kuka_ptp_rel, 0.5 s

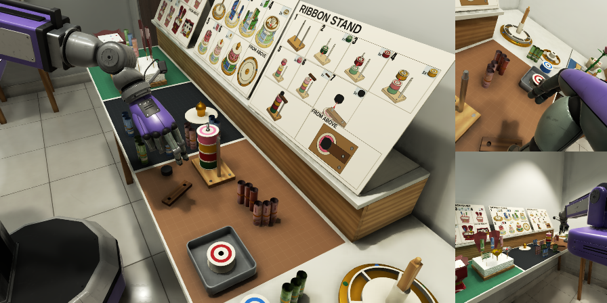R joints 32 81 11 -28 -47 60, 538 -363 145, 19 -1 -98, 24 -97 5, 73, tips 15 4 122, 23 91 122, 6 92 123, -9 32 78, -18 32 70. Torso joints 715. Base. Camera 444 -988 616, 27 74 -61, 94 -35 0

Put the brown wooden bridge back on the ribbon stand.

PTP_REL {A1 2.45, A2 -7.21, A3 22.7, A4 7.77, A5 8.69, A6 -23.48}
